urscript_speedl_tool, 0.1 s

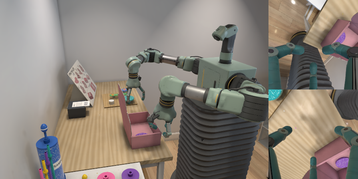R -9 559 1209, 0 100 -1, 53 -1 -85, 108, tips 0 -61 147, 53 31 146, -54 31 147. L 121 506 758, -5 98 20, -96 -10 28, 44, tips 0 30 132, 26 -15 133, -26 -15 133. Base. Camera 677, 0 38 93, 100 1 0

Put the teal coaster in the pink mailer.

speedl(in_tool([0.106, -0.255, 0.005, 0.02, 0.00, -0.35]), a=5) # right
rq_move(63) # right
set_thumb([0.000, 0.000, 0.000]) # right
set_index([0.000, 0.000, 0.000]) # right
set_middle([0.000, 0.000, 0.000]) # right
speedl(in_tool([0.000, 0.000, 0.000, 0.00, 0.00, 0.00]), a=5) # left
rq_move(176) # left
set_thumb([0.000, 0.000, 0.000]) # left
set_index([0.000, 0.000, 0.000]) # left
set_middle([0.000, 0.000, 0.000]) # left
set_base([0.000, 0.000, 0.00])
